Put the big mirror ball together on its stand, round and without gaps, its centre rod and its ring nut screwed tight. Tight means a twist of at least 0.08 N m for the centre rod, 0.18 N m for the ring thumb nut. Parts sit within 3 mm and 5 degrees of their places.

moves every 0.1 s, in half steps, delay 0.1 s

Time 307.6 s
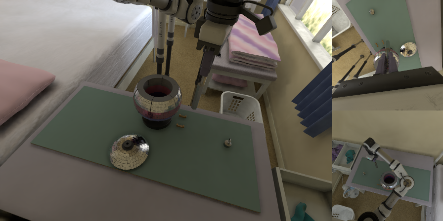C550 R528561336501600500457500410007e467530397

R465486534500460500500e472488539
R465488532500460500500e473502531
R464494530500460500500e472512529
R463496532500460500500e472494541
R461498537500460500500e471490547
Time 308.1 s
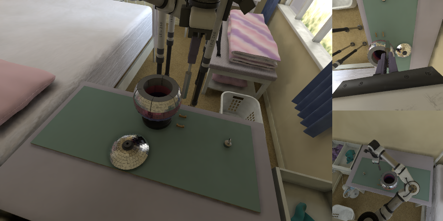C550 R519558344500600500491500400007e460529406

R461498537502460500500e473500543
R463500534502460500500e475500543
R463500532502460500500e478494548
R461498535500460500500e477500546
R461498535500460500500e477506542
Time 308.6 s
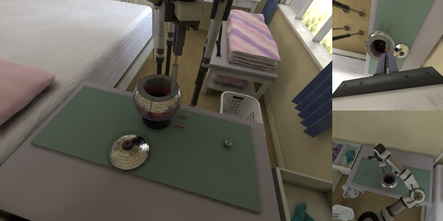C550 R510558353501600501526500404007e453527418

R465502534500460500500e480496548
R469508531500460500500e483498543
R470512529500460502500e485500543
R473524523500460500500e486502539
R479538520500460500500e485516531
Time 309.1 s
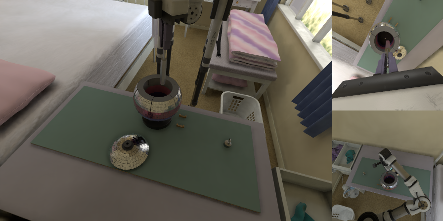C550 R501559361500600500558500419007e448528429

R488554514500460500500e485528521
R495568509500460500500e488520516
R498576502500460500500e489522510
R500574502500462500500e488534502
R500560500500470500500
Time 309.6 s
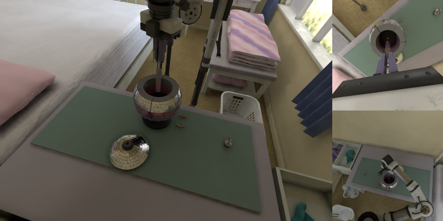C550 R498573364500600500583500444007e445533435

R500544498500480500500
R500532498500490500500
R502528500
R500524498
R500522500
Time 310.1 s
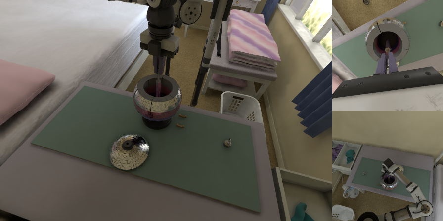C550 R498585364500600500591500458007e443540434

R498518500
R498514500
R500510500
R500508500
hold
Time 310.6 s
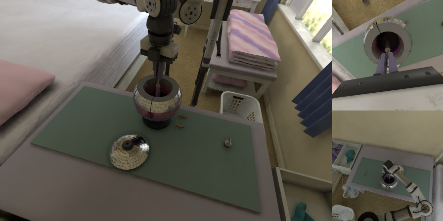C550 R498589364500600500591500458007e442542434

R500502500
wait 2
R500500500
R502504500
R502508500
R502508500
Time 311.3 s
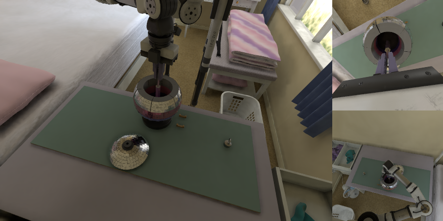C550 R498590364500600500591500458007e442543434

R502506500
R502506500
R500506500
R500506500
R500504502
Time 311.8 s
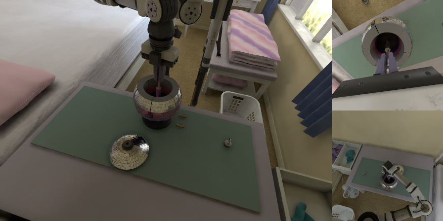C550 R498592364500600500591500458007e442544434

R500504502
R500504500
hold
R500500500
hold
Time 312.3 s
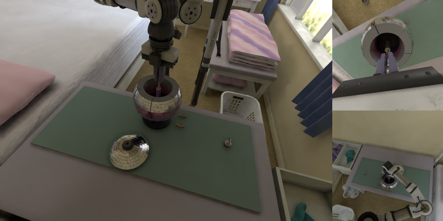C550 R498593364500600500591500458007e442544434

R500500500
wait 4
R498500498
hold
R496498499
hold
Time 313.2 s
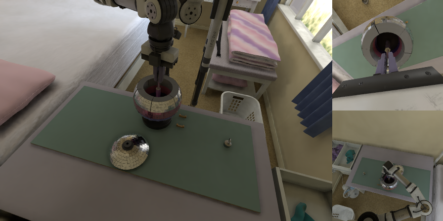C550 R498593363500600500591500458007e442544434

hold
R500502500
hold
R500504500
hold
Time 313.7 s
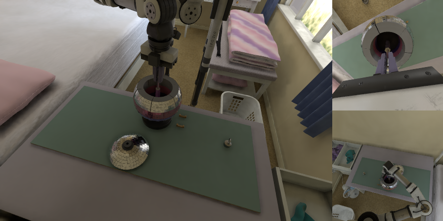C550 R498593363500600500591500458007e442544434

hold
R500502500
hold
R500502500
R502502500
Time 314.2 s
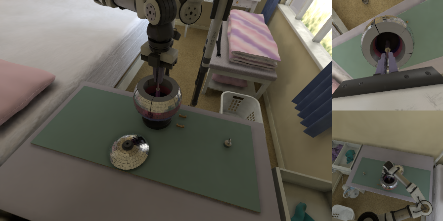C550 R498594363500600500591500458007e442544434

hold
R500502498
R498502498
hold
R500500500
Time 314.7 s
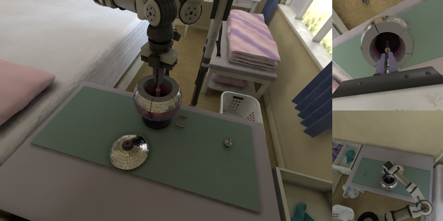C550 R498594363500600501591500458007e442545434

hold
hold
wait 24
R500500498498506500500
R500500498498520500500
R500500498498530500500
